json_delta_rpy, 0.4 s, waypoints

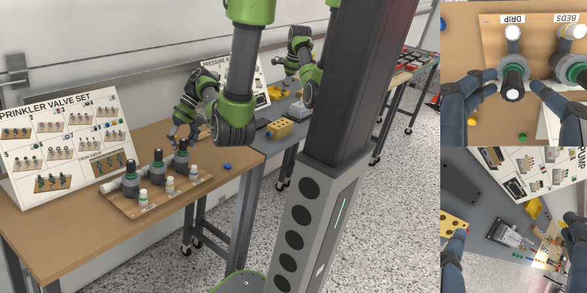R 388 -486 261, 53 -46 -71, 53 -47 71, 126, tips 0 -75 146, 12 74 147, -12 74 147. L 381 102 127, -1 0 -100, 11 99 0, 43, tips 0 31 145, 12 -30 147, -12 -30 147. Camera -433 893 792, 55 -67 -50, -73 -67 11

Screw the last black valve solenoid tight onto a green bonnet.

{"right": {"position": {"x": 0.0, "y": -0.3, "z": -0.1}, "index": {"index_x": 0.0, "index_y": -0.1, "index_z": 0.0}, "middle": {"middle_x": 0.0, "middle_y": -0.1, "middle_z": 0.0}}, "left": {"position": {"x": 0.0, "y": -0.1, "z": -0.4}, "rotation": {"roll": 0.0, "pitch": 0.2, "yaw": 0.0}, "grip": 0.16, "thumb": {"thumb_x": 0.0, "thumb_y": -11.7, "thumb_z": 0.6}, "index": {"index_x": 0.0, "index_y": 13.0, "index_z": 0.0}, "middle": {"middle_x": 0.0, "middle_y": 12.0, "middle_z": 0.0}}}
